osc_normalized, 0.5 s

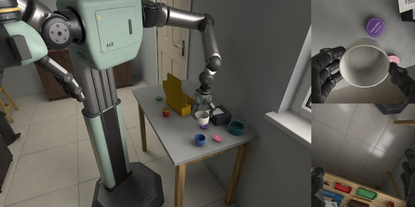R 411 -439 606, 0 0 -100, 0 100 0, 126, tips 0 -75 145, 23 74 147, 0 74 147, -23 74 147. L 382 331 142, 0 0 -100, 84 55 0, 76, tips 0 49 145, 23 -37 146, 0 -44 146, -23 -38 147. Base. Camera 770 -519 788, -56 64 -53, 77 64 -3

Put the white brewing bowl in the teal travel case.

[0.001, 0.003, 0.001, 0.000, 0.000, 0.000, -1.00, 0.000, 0.000, 0.000, 0.000, 0.000, 0.000, 0.000, 0.000, 0.000, 0.000, 0.000, 0.000, 0.545, 0.501, 0.001, -0.003, -0.005, 0.336, 0.03, 0.000, 0.000, 0.000, 0.000, 0.000, 0.000, 0.000, 0.000, 0.000, 0.000, 0.000, 0.000, 0.000, 0.000, 0.000]
